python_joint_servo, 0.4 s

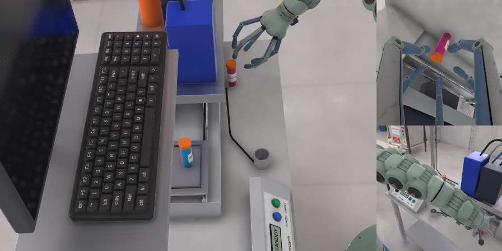R joints 63 25 28 10 30 17 -165, 80 -684 129, 44 -43 -79, 84 50 20, 65, tips 0 -39 191, 37 -12 192, 23 31 192, -23 31 191, -37 -12 191. Torso joints 230. Camera 1037 238 1381, -39 -51 -76, -72 68 -9
arm.servo_j([1.099, 0.429, 0.495, 0.180, 0.525, 0.299, -2.872])
arm.gripper.move(0.065)
arm.move_thumb(0.000, -0.039, 0.191)
arm.move_index(0.037, -0.012, 0.192)
arm.move_middle(0.023, 0.031, 0.192)
arm.move_ring(-0.023, 0.031, 0.191)
arm.move_little(-0.037, -0.012, 0.191)
torso.move(0.230)

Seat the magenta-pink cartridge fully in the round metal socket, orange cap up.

arm.servo_j([1.087, 0.488, 0.454, 0.145, 0.686, 0.310, -2.860])
arm.move_thumb(0.000, -0.040, 0.192)
arm.move_ring(-0.022, 0.031, 0.192)
